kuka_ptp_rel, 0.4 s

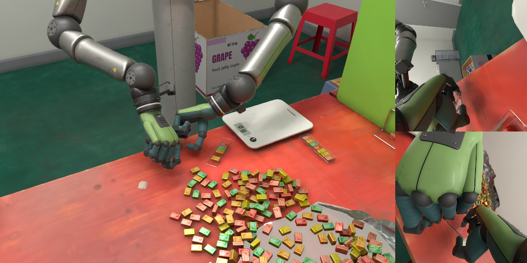R joints 25 25 -43 84 11 -52 1, 595 -167 19, 22 -32 -92, 81 58 -1, 12, tips 17 26 106, 18 63 107, 6 44 66, -10 42 59, -22 41 54. L joints 48 14 -82 60 118 -37 -144, 542 -99 19, 53 -51 -67, 70 72 1, 13, tips 17 -26 106, 18 -64 107, 6 -44 67, -10 -41 60, -22 -40 54. Camera 1249 -231 623, -77 19 -61, 25 97 -1

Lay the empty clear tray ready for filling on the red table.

R: PTP_REL {A1 -0.12, A2 -0.55, A3 -0.15, A4 -1.57, A5 -0.30, A6 1.10, A7 0.05}
R: GRIP(9.6)
L: PTP_REL {A1 -1.02, A2 -0.87, A3 0.99, A4 -2.11, A5 0.34, A6 -0.91, A7 -2.20}
L: GRIP(10.4)
